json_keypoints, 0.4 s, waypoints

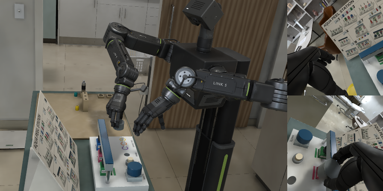R 467 106 186, 0 0 -100, 67 74 -1, 32, tips 12 15 104, 21 60 105, 5 59 105, -8 36 47, -18 35 42. L 453 345 289, 0 0 -100, -100 0 0, 81, tips 13 10 103, 18 -89 104, 3 -90 105, -11 -90 102, -24 -88 86. Base. Camera 941 1240 836, -42 -82 -39, -91 41 11
{"right": {"points": [467.1, 107.0, 305.8, 449.2, 86.9, 186.0, 484.3, 125.8, 185.7], "thumb": [11.9, 14.7, 104.4], "index": [20.8, 60.5, 105.5], "middle": [5.4, 58.9, 105.3], "ring": [-8.4, 36.3, 46.9], "little": [-18.2, 34.7, 42.4]}, "left": {"points": [453.5, 344.7, 409.2, 402.9, 344.6, 289.3, 503.5, 344.7, 289.1], "thumb": [12.6, 10.3, 103.3], "index": [17.7, -89.0, 104.3], "middle": [3.3, -89.5, 105.3], "ring": [-10.6, -90.1, 102.1], "little": [-23.7, -87.9, 85.7]}, "base": [0.0, 0.0, 0.000]}

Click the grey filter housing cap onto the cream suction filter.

{"right": {"points": [436.7, 179.5, 249.3, 425.8, 164.4, 129.3, 446.5, 195.6, 129.3], "thumb": [16.0, 41.5, 96.5], "index": [18.4, 45.5, 101.4], "middle": [5.4, 46.8, 100.3], "ring": [-8.7, 36.0, 46.3], "little": [-17.6, 33.9, 43.2]}, "left": {"points": [453.6, 344.6, 409.3, 403.0, 344.4, 289.4, 503.6, 344.5, 289.2]}, "base": [0.1, 0.1, 0.000]}
